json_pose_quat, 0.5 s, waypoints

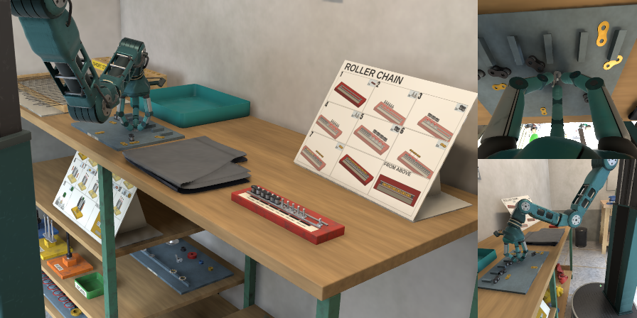R 574 153 28, 0 0 -100, -82 -57 0, 16, tips 0 -16 153, 14 8 152, -14 8 153. Base. Camera -835 -966 551, 83 45 -33, 49 -87 3
{"arm": {"position": [0.574, 0.153, 0.028], "rotation": [0.000, -0.886, 0.464, -0.001], "gripper": 0.016, "thumb": [0.000, -0.016, 0.153], "index": [0.014, 0.008, 0.152], "middle": [-0.014, 0.008, 0.153]}, "base": [0.000, 0.000, 0.000]}

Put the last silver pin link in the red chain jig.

{"arm": {"gripper": 0.001, "thumb": [0.000, -0.007, 0.153], "index": [0.008, 0.004, 0.152], "middle": [-0.007, 0.004, 0.153]}}
